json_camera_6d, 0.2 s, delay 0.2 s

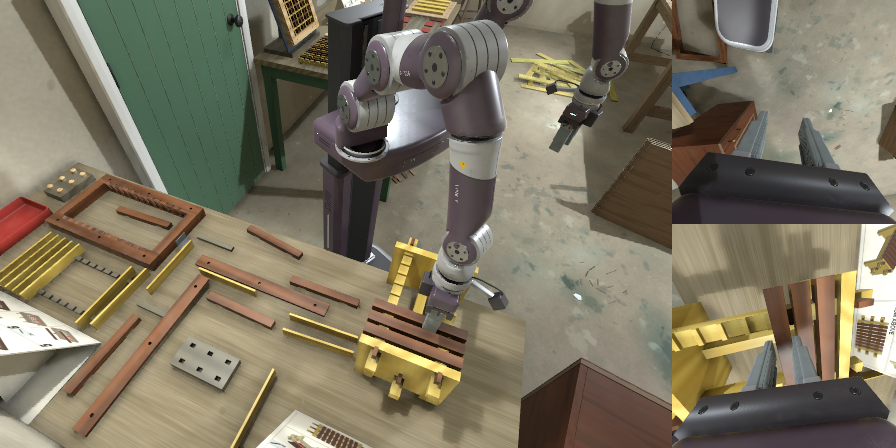R 198 197 718, -8 75 65, -37 59 -72, 25. L 632 -228 977, -2 66 75, 77 -47 43, 44. Base. Camera 845, 2 -66 -75
{"right": {"position": [0.198, 0.197, 0.718], "rotation": [0.924, 0.302, -0.236, -0.375, 0.586, -0.719], "gripper": 0.025}, "left": {"position": [0.632, -0.228, 0.977], "rotation": [-0.637, -0.586, 0.501, 0.771, -0.467, 0.433], "gripper": 0.044}, "base": [0.000, 0.000, 0.000]}

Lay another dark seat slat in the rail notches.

{"right": {"position": [0.178, 0.162, 0.684], "rotation": [0.923, 0.309, -0.229, -0.375, 0.595, -0.711], "gripper": 0.024}, "left": {"position": [0.633, -0.228, 0.977], "rotation": [-0.637, -0.586, 0.501, 0.771, -0.467, 0.433], "gripper": 0.044}, "base": [0.000, 0.000, 0.000]}
